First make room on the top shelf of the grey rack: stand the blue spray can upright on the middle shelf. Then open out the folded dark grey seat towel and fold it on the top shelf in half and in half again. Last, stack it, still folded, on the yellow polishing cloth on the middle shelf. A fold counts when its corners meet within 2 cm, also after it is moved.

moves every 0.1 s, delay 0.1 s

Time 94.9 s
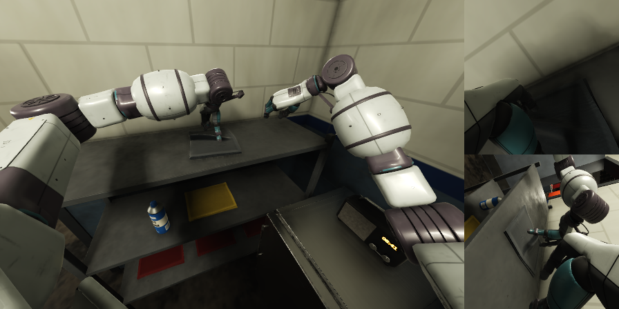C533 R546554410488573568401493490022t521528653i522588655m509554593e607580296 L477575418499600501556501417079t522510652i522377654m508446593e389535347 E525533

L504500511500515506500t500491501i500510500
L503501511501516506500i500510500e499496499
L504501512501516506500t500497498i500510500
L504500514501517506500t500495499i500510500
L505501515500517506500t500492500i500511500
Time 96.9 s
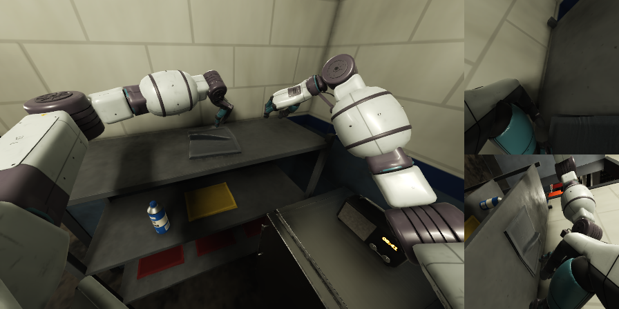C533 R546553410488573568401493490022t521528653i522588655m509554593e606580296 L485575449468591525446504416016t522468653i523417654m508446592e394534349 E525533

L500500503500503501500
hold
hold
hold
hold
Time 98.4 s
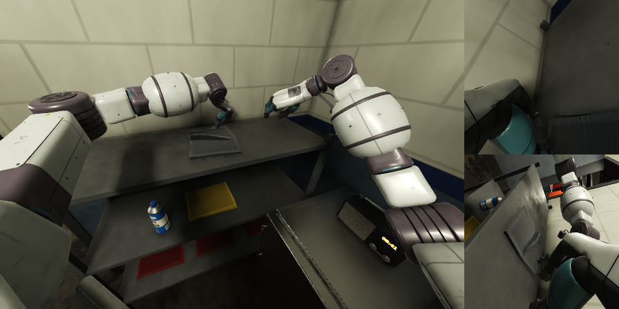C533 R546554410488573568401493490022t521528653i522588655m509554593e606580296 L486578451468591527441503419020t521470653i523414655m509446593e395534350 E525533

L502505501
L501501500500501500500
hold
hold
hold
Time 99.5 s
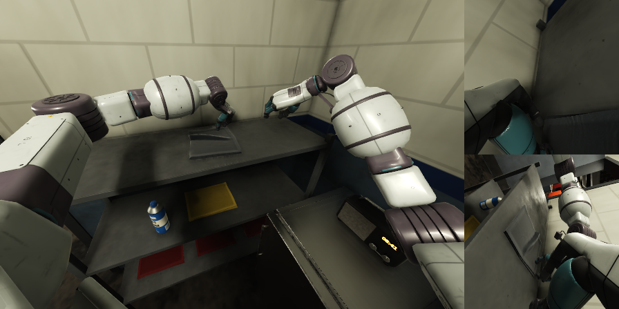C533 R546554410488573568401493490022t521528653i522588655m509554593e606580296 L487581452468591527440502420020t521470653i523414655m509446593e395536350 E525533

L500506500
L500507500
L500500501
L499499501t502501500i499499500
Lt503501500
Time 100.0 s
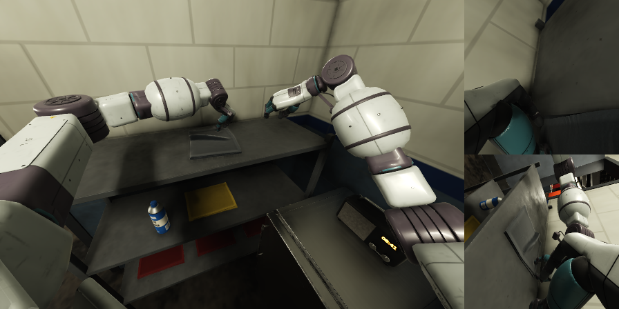C533 R547554410488572568401493490022t521528653i522588655m509554593e606580296 L487582452467591526440502420019t519470653i523414655m509446593e395536351 E525533

hold
Li500499500
hold
hold
L500499501t502501501
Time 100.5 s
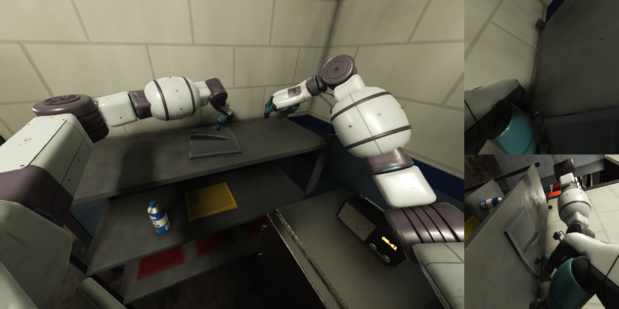C533 R546554410488573568401493490022t521528653i522588655m509554593e606580296 L487582452467591527440502420020t521470653i522413655m509446593e395536350 E525533

hold
L500499500
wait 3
Lt499496500i500502500
L501501499t499494499i500504500
L501500498t499494499i500504500
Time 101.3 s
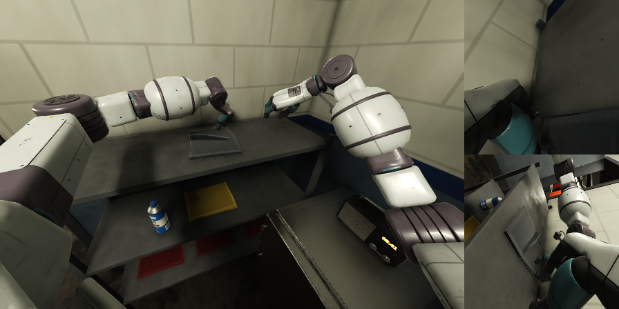C533 R546554410488573568401493490022t521528653i522588655m509554593e606580296 L487581452467591527440502420020t522470654i523414655m509446593e395536350 E525533

L501500498t500495500i500504500
Li500505500
L500501499t500497500
L500500498t500495500i500505500
R500500500 L501500498i500505500
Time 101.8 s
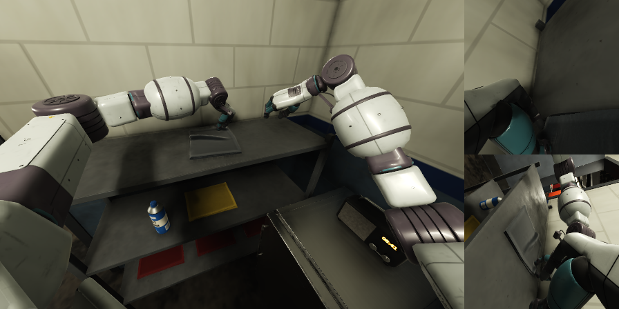C533 R546554410488573568401493490022t521528653i522588655m509554593e606580296 L487581451468591527440502420010t521463653i523420655m509446593e395536350 E525533

Lt501495500i501505500
L501501499t501495500i501505500
L500501498t500495500i500505500
Lt500495500i500505500
L500500499t500495500i500506500
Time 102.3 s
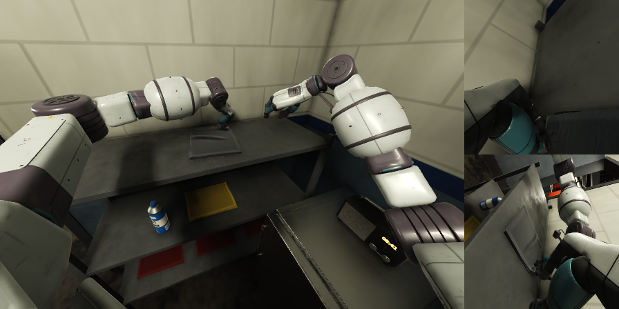C533 R546554410488573568401493490022t521528653i522588655m509554593e606580296 L488581450467591527440502420000t521456653i524427655m509446593e395536350 E525533

L501500499t501494500i501506500
Lt500493499i501507499
Lt500492499i501509498
Lt501490497i502510497
Lt502479493i503521493m500500497
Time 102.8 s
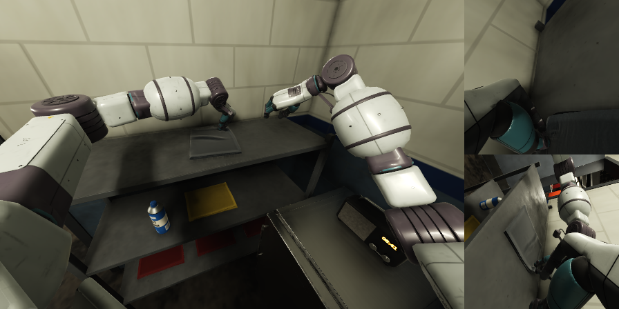C533 R546554410488573568401493490022t521528653i522588655m509554593e606580296 L488581449468591527440502420000t521454655i524430656m509446593e395536350 E525533

Lt504469487i506531487m500501496
Lt504467486i507534485
L499499499m500500496
L497490499m500500496
L495479498i506532486m500500496
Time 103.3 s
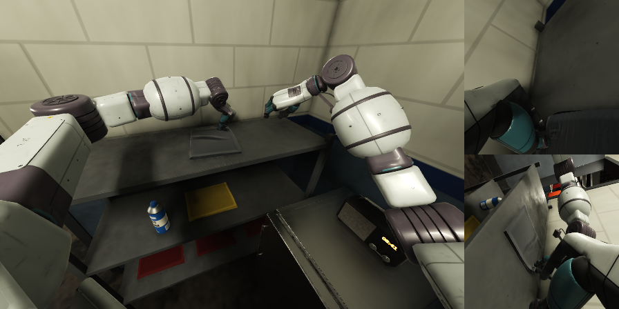C533 R546554410488573568401493490022t521528653i522588655m509554593e606580296 L488581449467591527440502420000t521453654i524432656m509446587e394536350 E525533

L495474498m500500496
L495477498m500500496
L497487499m500500496
Lm500499497
Lm500499498
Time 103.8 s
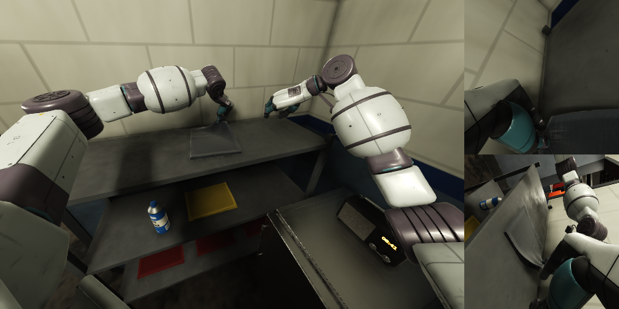C533 R546554410488572568401493490022t521528653i522588655m509554593e607580296 L486571448468591527440502420000t522453654i525432656m509446581e393533349 E525533

Lm500499498
Lm500499498
L499498499m500499499
L493491498e496494497
L486483496e490492493
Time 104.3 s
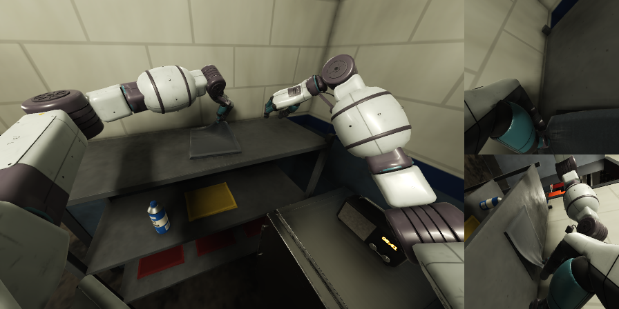C533 R546554410488573568401493490022t521528653i522588655m509554593e606580296 L485570448468591527440502420000t522453654i525432656m509444578e393533349 E525533

L477473494e484491490
L471469491e481492488
L463468490497500499500
L459470489494500498500
L454479487489501498500
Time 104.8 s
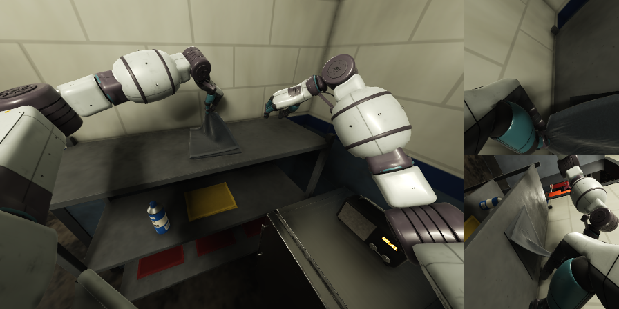C533 R546553410488572568401493490022t521528653i522588655m509554593e606580296 L470555444469592525440501420000t522453654i525432656m509444579e384529343 E525533

L452486487486502497500
L451490487485502496500
L451496487485502496500e482500485
L451505486488502497500
L452512485492501498500i506532486
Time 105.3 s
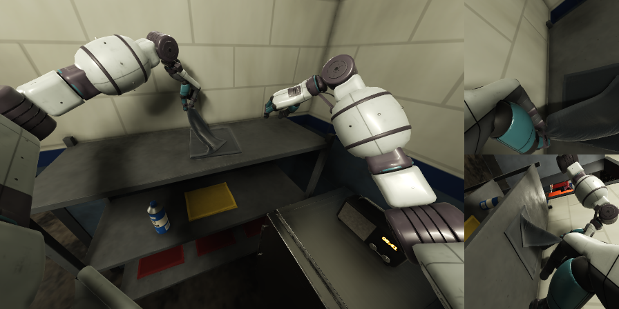C533 R546554410488573568401493490022t521528653i522588655m509554593e606580296 L445550436475597504436487424000t522453654i525432656m509444579e373530335 E525533

L455523485
L459528487498500500500
L465530488
L469528489
L477522492
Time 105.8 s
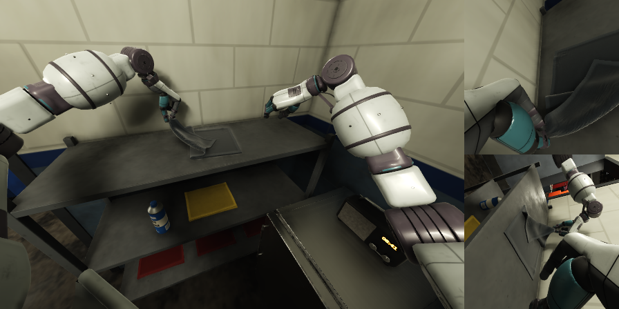C533 R546554410488573568401493490022t521528653i522588655m509554593e607580296 L424563429476597499435483426000t522453654i524432656m509444579e360537323 E525533

L484514495
L493507497
hold
hold
L501500501
